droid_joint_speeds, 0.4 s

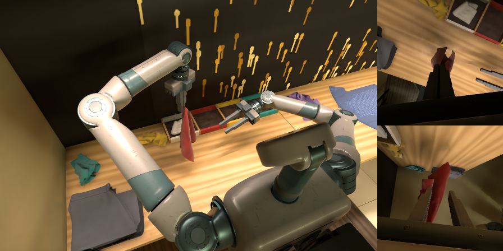R joints 59 56 -66 104 137 -54 108, 549 -126 233, -8 94 -35, -100 -8 0, 40. L joints 114 25 -91 95 113 -97 100, 579 85 412, 0 0 -100, 48 -88 0, 2. Torso joints 735. Base. Camera -118 326 1097, 63 -25 -73, -37 -93 -1

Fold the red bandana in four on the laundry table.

[0.00, 0.00, 0.00, 0.00, 0.00, 0.00, 0.00, 0.69, -0.07, -0.02, 0.10, -0.01, -0.05, -0.07, -0.66, 0.96, 0.000, 0.000, 0.000, 0.000]
